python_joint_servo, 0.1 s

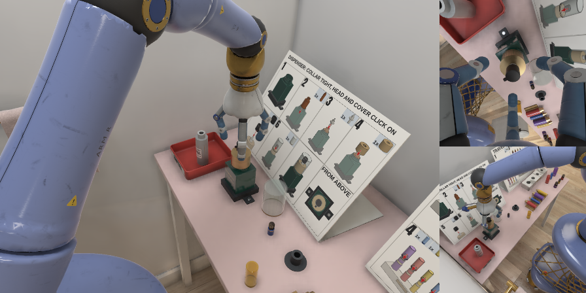R joints -38 38 3 83 -2 59 94, 470 340 161, 0 0 -100, 60 -80 0, 79, tips 0 -48 147, 41 24 147, -41 24 147. Torso joints 505. Base. Camera 223 -201 641, 26 72 -64, 94 -34 -1
arm.servo_j([-0.661, 0.664, 0.047, 1.450, -0.033, 1.027, 1.648])
arm.gripper.move(0.079)
arm.move_thumb(0.000, -0.048, 0.147)
arm.move_index(0.041, 0.024, 0.147)
arm.move_middle(-0.041, 0.024, 0.147)
torso.move(0.505)
base.move(0.000, 0.000, 0.000)

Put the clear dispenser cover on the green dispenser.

arm.servo_j([-0.661, 0.644, 0.045, 1.437, -0.030, 1.060, 1.653])
arm.gripper.move(0.080)
arm.move_index(0.042, 0.024, 0.147)
arm.move_middle(-0.042, 0.024, 0.147)
